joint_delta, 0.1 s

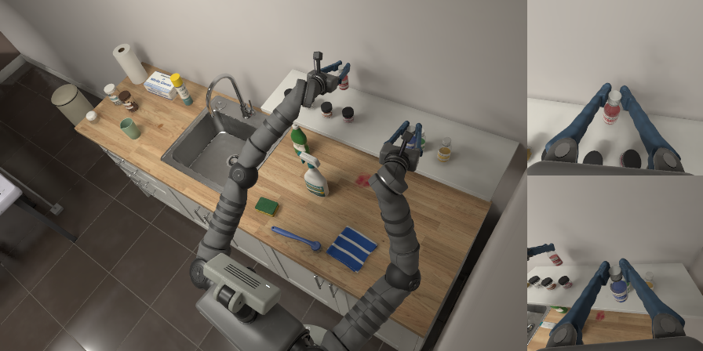R joints 96 11 -25 78 67 -108 52, 717 -116 1520, 93 27 -26, 28 -96 0, 18. L joints 125 10 -107 27 -109 62 10, 864 240 1481, 92 10 -37, 10 -99 0, 16. Camera 1 -478 2527, 28 51 -81, 65 -73 -23

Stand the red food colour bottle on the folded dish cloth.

R437515518629586445545493 L500500500500499498502495
